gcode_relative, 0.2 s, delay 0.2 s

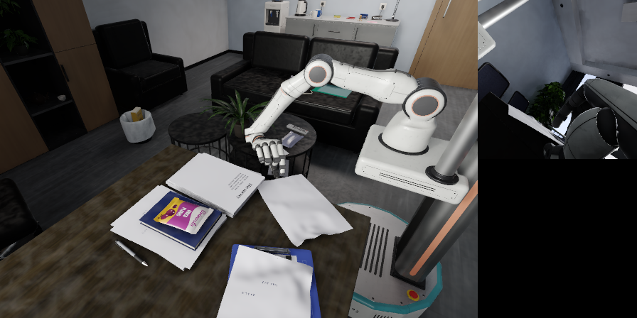R 436 286 772, -59 65 -49, -37 32 87, 17, tips 21 39 176, 24 93 178, 7 62 106, -14 57 94, -30 55 85. Camera 173 1021 1416, 42 -68 -60, -86 -51 -1

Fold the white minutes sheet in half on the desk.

G91 G1 X-5.0 Y6.5 Z-2.5 A0.2 B0.6 C0.8 S17.0
M100 (index) 1.4 0.1 0.0
